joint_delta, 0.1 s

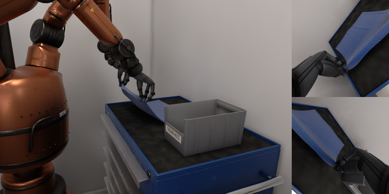R joints -29 66 2 84 -42 12 18, 504 178 119, -6 -7 -100, 68 73 -9, 2, tips 11 33 106, 16 46 106, 3 49 104, -11 41 102. L joints -12 33 -54 145 -2 -26 20, 301 367 121, -10 -10 -99, -67 -73 14, 1, tips 13 -31 106, 19 -45 106, 4 -44 105, -11 -38 102. Torso joints 339. Camera 848 -595 363, -38 88 -27, 92 40 0

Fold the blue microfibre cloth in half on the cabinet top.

R513427541538497576504498t504523491i500484494m500498499 L325398340499519674430499t502478491i498513495m500505498r500500500
